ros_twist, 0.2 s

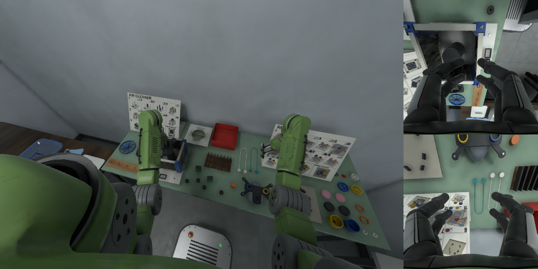R 577 -250 210, 0 1 -100, 0 100 1, 78, tips 18 -47 146, 18 47 147, -18 47 147, -18 -47 147. L 441 335 213, 0 1 -100, -100 -7 0, 23, tips 19 20 147, 18 -20 146, -18 -20 146, -18 20 146. Base. Head 16 52. Camera 102 12 883, 60 17 -78, 27 -96 0

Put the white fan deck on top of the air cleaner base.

right_twist: {linear: {x: 0.005, y: 0.008, z: -0.001}, angular: {x: -0.01, y: 0.01, z: 0.00}}
right_gripper: {position: 0.078}
right_thumb: {thumb_x: 0.000, thumb_y: 0.000, thumb_z: 0.000}
right_index: {index_x: 0.000, index_y: 0.000, index_z: 0.000}
right_middle: {middle_x: 0.000, middle_y: 0.000, middle_z: 0.000}
right_ring: {ring_x: 0.000, ring_y: 0.000, ring_z: 0.000}
left_twist: {linear: {x: 0.005, y: 0.008, z: -0.005}, angular: {x: -0.01, y: 0.01, z: 0.00}}
left_gripper: {position: 0.023}
left_thumb: {thumb_x: 0.000, thumb_y: 0.000, thumb_z: 0.000}
left_index: {index_x: 0.000, index_y: 0.000, index_z: 0.000}
left_middle: {middle_x: 0.000, middle_y: 0.000, middle_z: 0.000}
left_ring: {ring_x: 0.000, ring_y: 0.000, ring_z: 0.000}
cmd_vel: {linear: {x: 0.104, y: 0.189}, angular: {z: 0.01}}
head: {pan: 0.00, tilt: 0.00}
